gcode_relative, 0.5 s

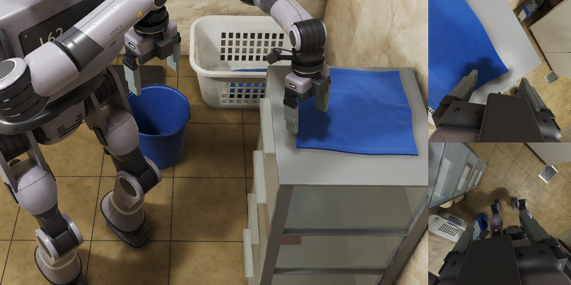R 336 62 439, 0 0 -100, 0 -100 0, 94. L 560 317 297, 22 -5 -97, -4 -100 4, 94. Camera 1005 -476 1258, -43 47 -77, 71 70 3

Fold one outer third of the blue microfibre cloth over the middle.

T2 G91 G1 X6.7 Y-6.0 Z-0.6 A2.0 B-0.4 C-1.1 S94.0
